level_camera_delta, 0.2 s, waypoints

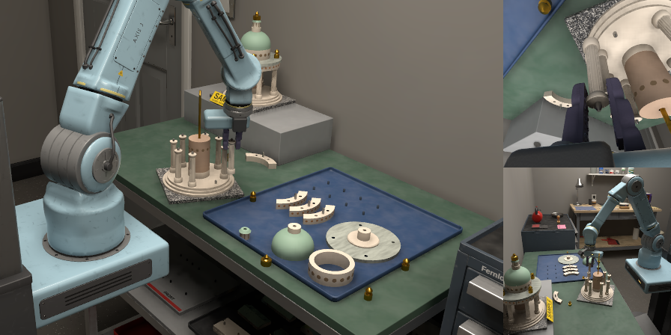R -10 588 1421, -3 98 18, -99 0 -17, 18. Camera 729, 2 42 91, 100 -5 0

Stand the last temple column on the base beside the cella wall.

R470507503500498500482
